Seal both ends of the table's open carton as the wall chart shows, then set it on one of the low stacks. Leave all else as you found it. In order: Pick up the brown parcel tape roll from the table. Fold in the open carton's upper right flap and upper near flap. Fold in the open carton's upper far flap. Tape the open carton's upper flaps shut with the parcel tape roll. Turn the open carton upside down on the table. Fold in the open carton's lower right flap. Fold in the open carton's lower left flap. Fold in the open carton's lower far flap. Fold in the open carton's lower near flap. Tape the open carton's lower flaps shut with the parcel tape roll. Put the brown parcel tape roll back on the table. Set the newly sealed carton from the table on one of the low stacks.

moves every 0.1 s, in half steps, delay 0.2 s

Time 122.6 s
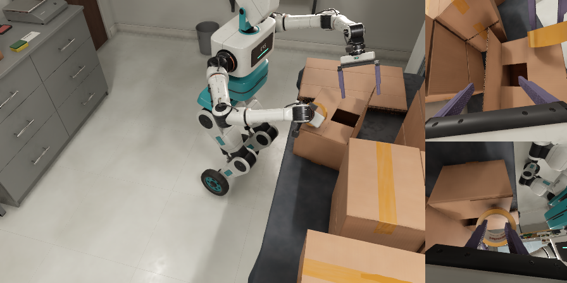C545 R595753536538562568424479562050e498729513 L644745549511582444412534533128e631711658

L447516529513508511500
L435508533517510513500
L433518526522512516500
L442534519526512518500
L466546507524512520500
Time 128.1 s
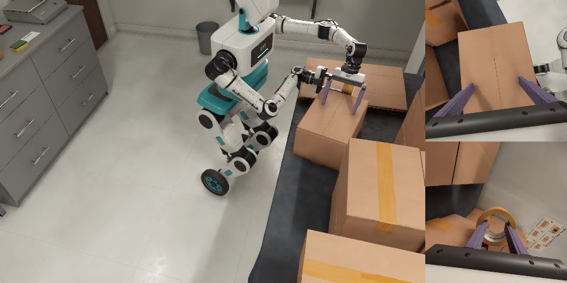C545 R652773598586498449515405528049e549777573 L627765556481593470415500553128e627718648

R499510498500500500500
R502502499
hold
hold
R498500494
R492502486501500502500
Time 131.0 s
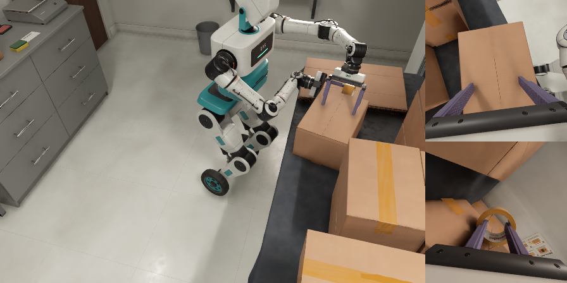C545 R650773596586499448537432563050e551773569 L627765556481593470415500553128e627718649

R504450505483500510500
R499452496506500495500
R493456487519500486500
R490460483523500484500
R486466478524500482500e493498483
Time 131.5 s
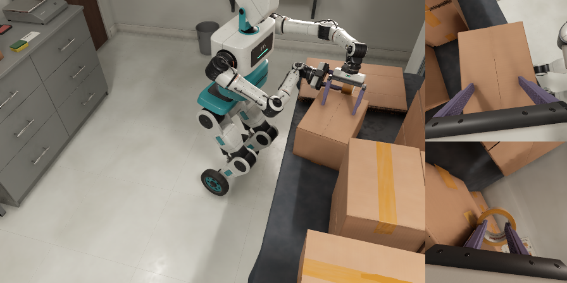C545 R650760595586500448541440568050e554768567 L627765556481593470415500553128e627718648

R484470472524502482500
R484476467525502484500
R480484462524500485500
R477496462519500486500
R477506462515500489500e472514468
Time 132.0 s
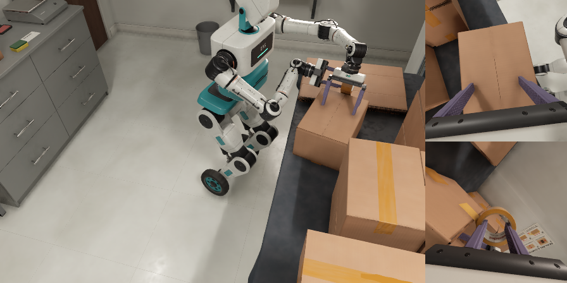C545 R645753588586500448531420551050e550770562 L627765556481593470415500553128e627718649

R481508464508502494500e478508469
R484508467e481504474
R484506472
R485504476 L503512500
R493506483 L504502499
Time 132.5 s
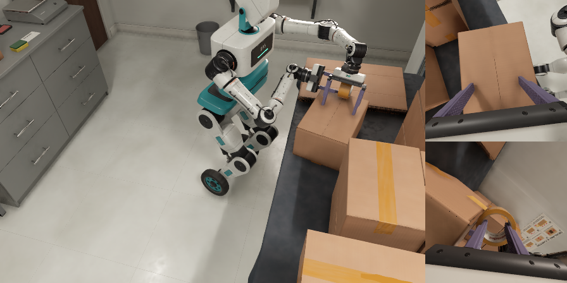C545 R639754579585499448526414545050e543772554 L627765556481593470415500553128e627718649

L506490498502498499460
L513482493499498498460
L516482488496498495460
L525490484495498494500
L532498479495496494460
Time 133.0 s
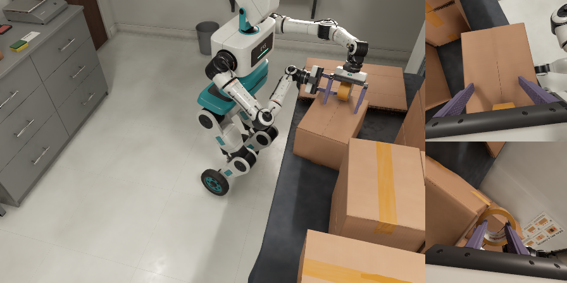C545 R638754578585499448526414545050e542773552 L629763555483594469414501552122e626716647

L532500477496496491460
L532500477496496491460
L532500479494496492466
L530504481495496494500
L524510485496498495500
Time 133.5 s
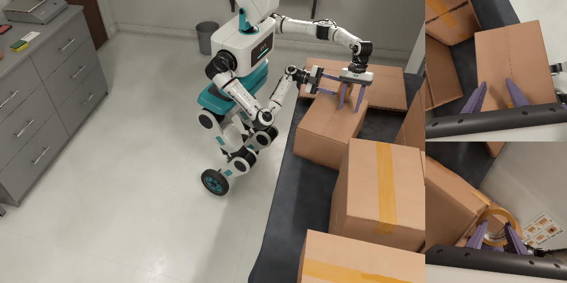C545 R638754578585499448526414545050e542773552 L638762549490593465413510549044e623715643

L513516491498500497500
L506518495
L503518498
L502516499
hold
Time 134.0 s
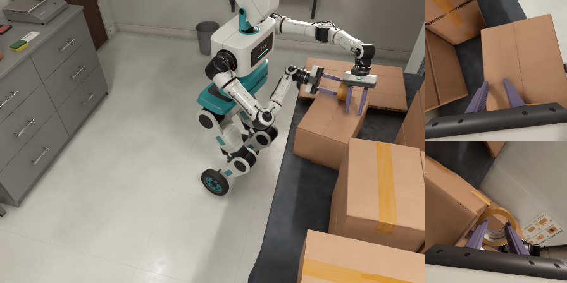C545 R638754578585499448526414545050e542773552 L641765547493593463413512548044e622717642

L502516499
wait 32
R490498483497500502500
R479492464494500505500
R476492456485500511500e476484456
R476496456473502517500e478474452
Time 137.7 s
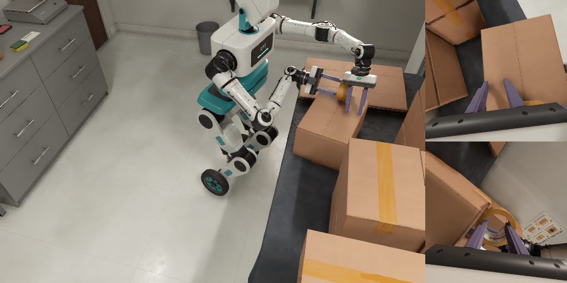C545 R636754574586499448527416547050e539772549 L641765547492592463413512548043e622717642

R476496450452502530500e478462446
R479498454436502541500e483450446
R480498455427502546500e485442449
R481498457425502547500e486438453
R481500460426502548500e488438459 L502516499
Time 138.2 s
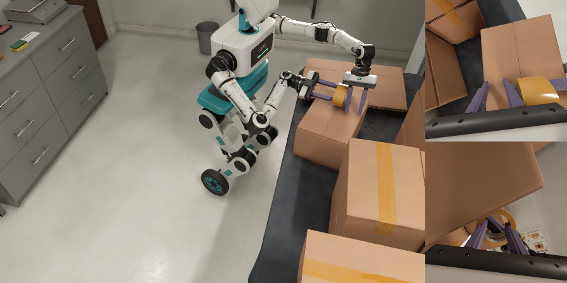C545 R629753564586499449546458578050e534761535 L641765547492593463413511548043e622717641

R481500460425504550500e489438464
R479502461425504550500e487438468
R479502461426502548500e482440471
R479500461428502547500e481438474
R480500462427502546500e481440477
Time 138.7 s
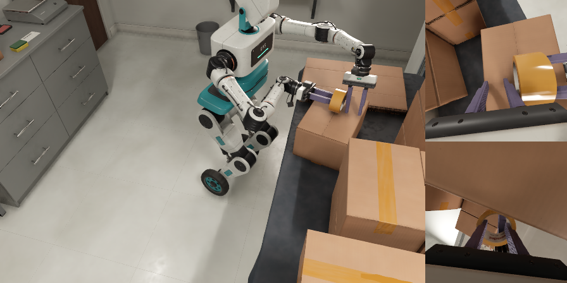C545 R623752553586501449547541578050e529744524 L641765547492592463413512548043e622717642

R479500464425500547500e480440482
R479502464426502548500e481438484
R479500464426502548500e481440487
R479500461426502548500e479442491
R479502461427500546500e479442495
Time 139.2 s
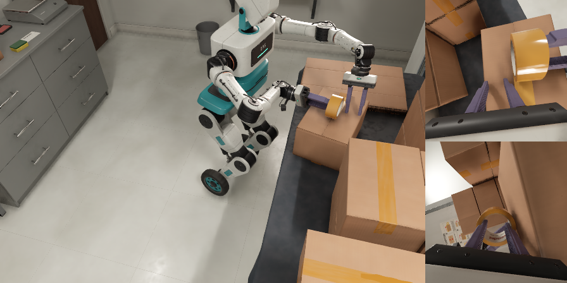C545 R617752544585502447514595526050e523728519 L641765547492592463413512548044e622717642

R477502462427500546500e478446496
R479500464426502548500e466476490
R477502462426502548500e447506482
R477502462427500546500e443512482
R480500462425500547500e445510485
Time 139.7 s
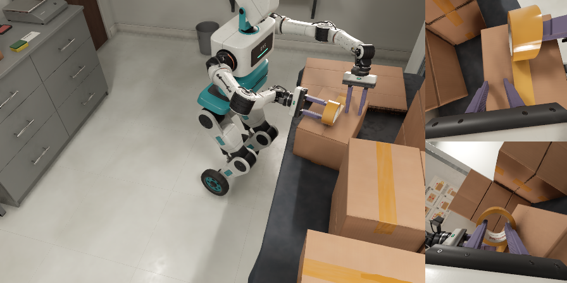C545 R611752534584502446471586458050e513718516 L641765547492592463413512548044e622717642

R481500464425500547500e446520490
R479502464425500547500e441520491
R477502462425500547500e444510494
R477502462425500547500e443512497
R477502462425500547500e446512500
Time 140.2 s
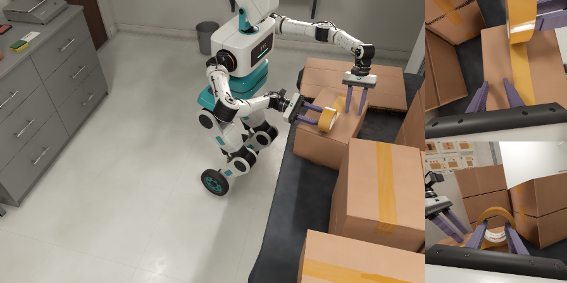C545 R605752525584500446447519417050e497722513 L641765547492592463413512548044e622717642

R477502462430500546500e444508501
R476500460441502538500e445510503
R475502459454502528500e444510504
R475510459468500521500e449508508
R476520460476500515500e453514507
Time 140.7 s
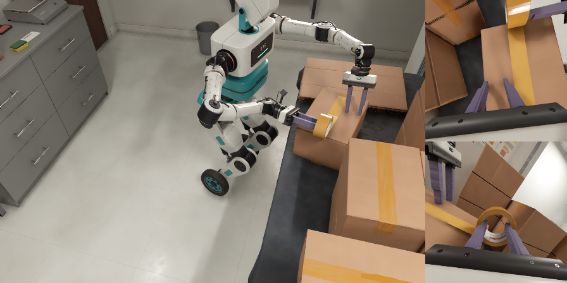C545 R599753514584499446453451427050e482725513 L641765547492592463413512548044e622717642

R479530464479500512500e465518506
R482538468481500511500e476516508
R489544478483500510500e492516503
R494546485485500511500e504520502
R499542496490500507500e507522500
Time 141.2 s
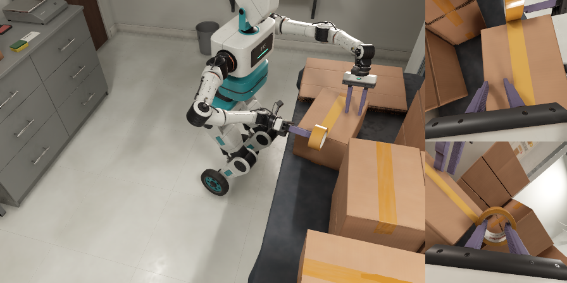C545 R593762506585498447460432439050e473729515 L641765547493592463413512548044e622717642

R502534503495500504500
R502520503
hold
hold
R502502499
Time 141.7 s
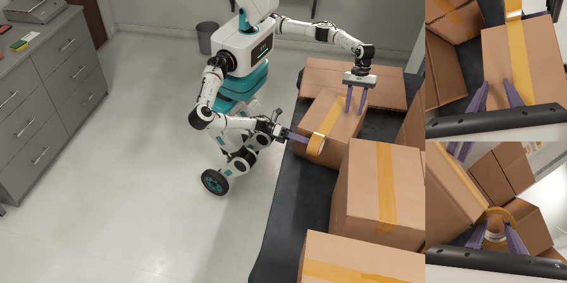C545 R593768505585498447462428442049e475732515 L641765547493592463413512548044e622717642

hold
hold
hold
R502504499
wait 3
R502502499
R504502502
R506502505
R507506507
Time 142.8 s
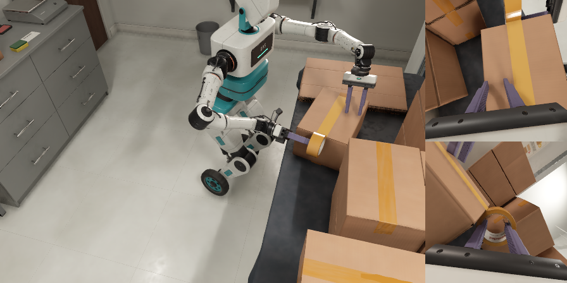C545 R593769505584498446462428442049e476732515 L641765547493592463413512548043e622717642

R509512509500500503500
R509520509496498508500
R507528510494498509500
R507536510493498510500
R506540508494496512500
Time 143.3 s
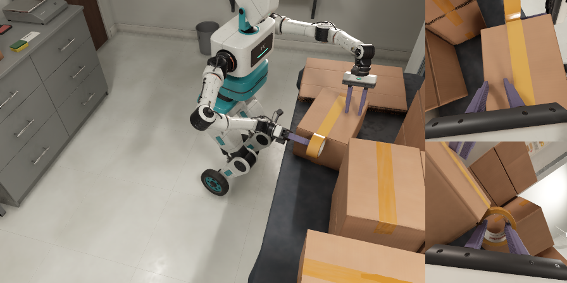C545 R593772505584500445464425445049e478733514 L641765547493593463413512548043e622717642

R506540508494496512500
R506540508494498512500
R505540506494498512500
R505540506494496512500
R504540505491496511500
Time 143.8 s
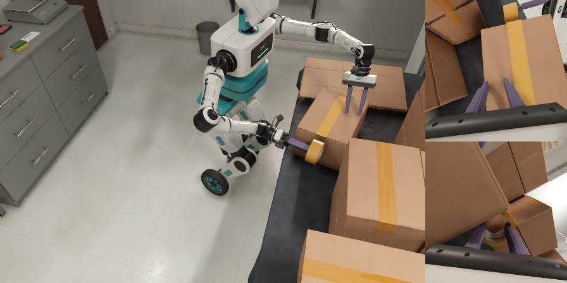C545 R594782505584504446471419449049e481736514 L641765547493592463413512548044e622717642

R504540505492498513500
R504538505494498512500
R504532505494498509500
hold
R504508505
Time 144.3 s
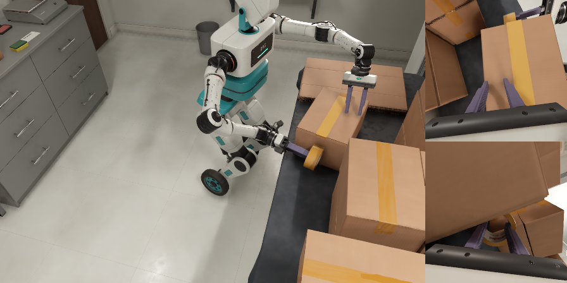C545 R593791505584508446479413455050e484738514 L641765547493592463413512548044e622717642

hold
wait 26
R504498505497498502500
R505482506491498504500
R506468508484498505500
R509462509481496504500
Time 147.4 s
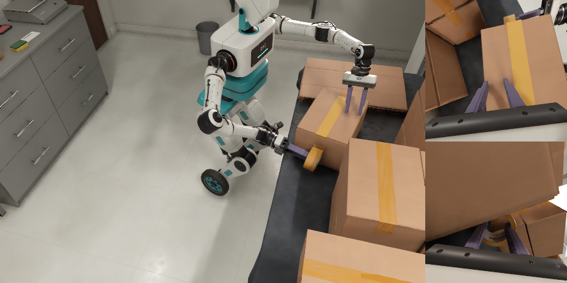C545 R593791505584509446481412457050e484738514 L641765547493593463413512548044e622717642

R510460510481496501500
R510460510481496501500
R511458512480496502500
R509460513482496503500
R511466515486496501500
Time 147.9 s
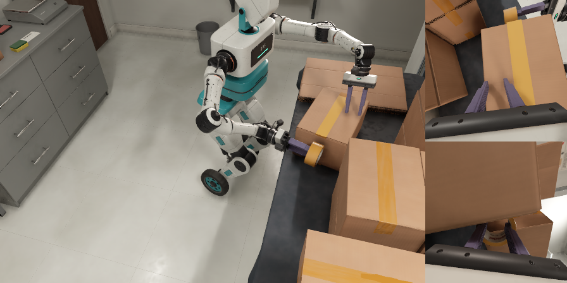C545 R594782505584502446485405473050e482735514 L641765547493593463413512548044e622717642

R512480513
R511490512497498500500
hold
hold
hold
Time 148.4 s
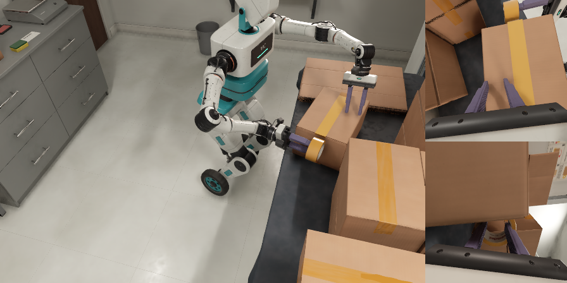C545 R594778506584500445487403482049e482735514 L641765548493593464413512548044e622717642

L500494507496498498460
L503472525492496496460
L505466548488496494460
L507472571485494493460
L509486585483492493500e554500629
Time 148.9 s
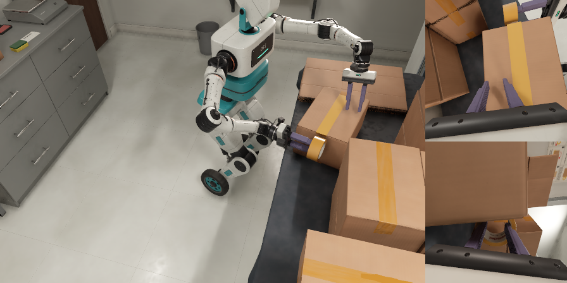C545 R595777507585499447487403481049e483735514 L642760553496591459413517546018e629716652

L512496592483492493500e542510633
L511500601483492493500e529520635
L511502603481492494500e515524640
L509510595484494495500
L508522573486494495500
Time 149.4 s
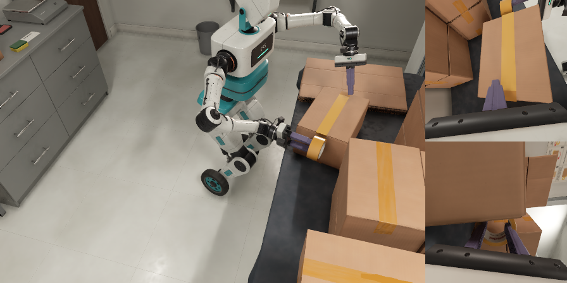C545 R595777507585499447487403481049e482735514 L645758579508582444411531534000e639719690

L504540544490496497500
L501558519
L498562501
L496550491
L492542486
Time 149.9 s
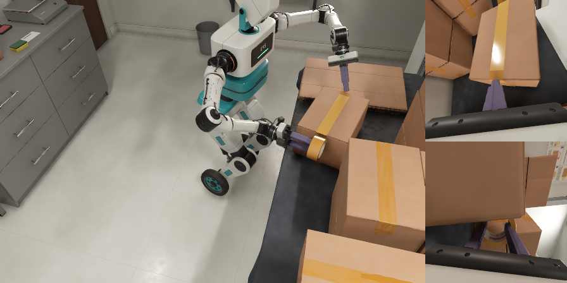C545 R595777507585499447487403481049e482735514 L645769589512577437412537529000e637727706

L484538477
L482518476
hold
L489502491
L494488499
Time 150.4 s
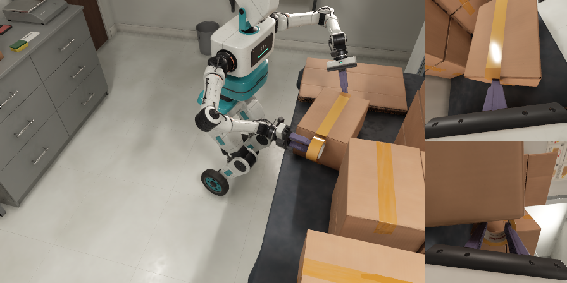C545 R594776506584499445486403481050e482735514 L645773588513578439411537528000e638728704

L497466502
L499442498
L491444487
L483466473e503476470
L478490466
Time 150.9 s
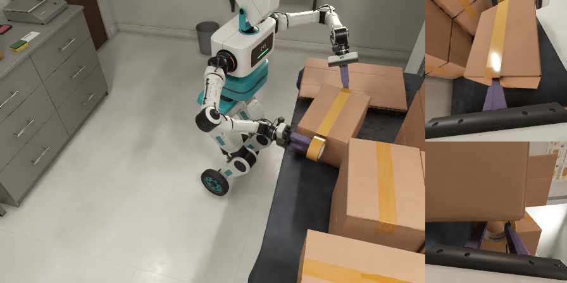C545 R595777507584499446487403481050e482735514 L645764588512578439411536529000e638725703

L475508466
L467516457
L452514441494506505500
L438508424
L422506409491510509500
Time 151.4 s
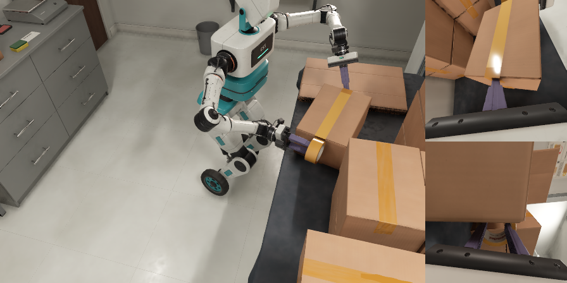C545 R592777503582499442486403482050e480735514 L644764583516579440411537526000e638723697

L407506395488514511500
R504502502500498500500 L502502503500502500514
R513502515 L505506521501506502505
hold
hold
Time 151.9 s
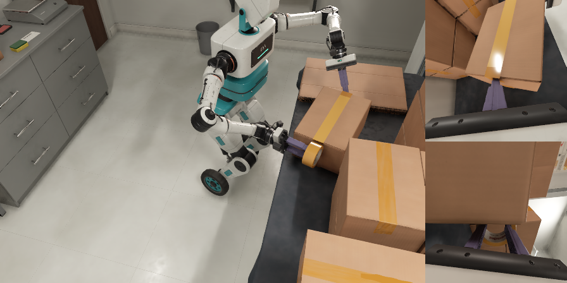C545 R590777499580498440485403483049e479735514 L644764580520579443411539523012e639722693

hold
hold
hold
hold
hold
hold
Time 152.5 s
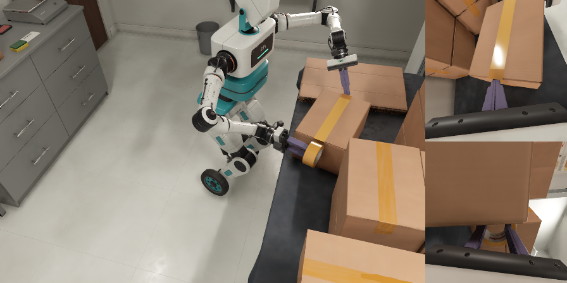C545 R590777499580498440485403483049e479735514 L644764580518579442411538524000e639722693

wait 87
L497504500497504502500
L500510503497508502500
R502498506500496500500 L501514504497510502500
R503496508502494499500 L502512503495510504500
R503496508502492499500 L501512504495508504500
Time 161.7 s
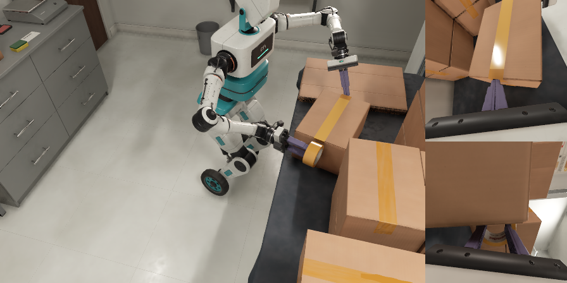C545 R590777500581499441486403483049e478735514 L644767581514579440411537528000e639725695

R503496508500492500500e481504504 L503510508497508502500
R501496504 L507504513
L512498516498502501500
L508474511
L501450504
